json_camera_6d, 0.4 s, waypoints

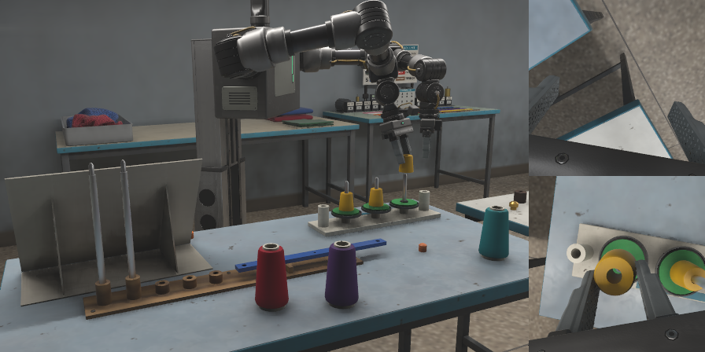R 430 -53 1538, 26 96 -2, -70 17 -69, 37. L 577 -87 1788, 2 98 22, 35 -21 91, 110. Camera 485, -2 -98 -22
{"right": {"position": [0.430, -0.053, 1.538], "rotation": [0.667, -0.196, -0.719, -0.698, 0.174, -0.694], "gripper": 0.037}, "left": {"position": [0.577, -0.087, 1.788], "rotation": [-0.938, -0.058, 0.342, 0.346, -0.214, 0.913], "gripper": 0.110}}

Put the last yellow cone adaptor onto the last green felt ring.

{"right": {"position": [0.429, -0.047, 1.539], "rotation": [0.667, -0.196, -0.719, -0.698, 0.174, -0.695], "gripper": 0.032}, "left": {"position": [0.577, -0.087, 1.789], "rotation": [-0.938, -0.058, 0.342, 0.346, -0.215, 0.913], "gripper": 0.110}}
